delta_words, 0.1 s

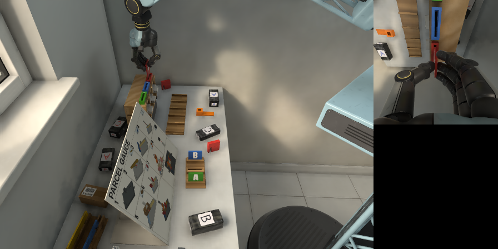R -182 554 1037, -3 98 18, -100 -4 5, 0, tips 0 -12 175, 30 9 178, 0 10 178, -30 10 178. Base. Camera 840, 0 67 74, 100 0 0

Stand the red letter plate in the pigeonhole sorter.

R down 3 away 1 tipleft 2t500522489i500488495m500488494r500487494 B500500500
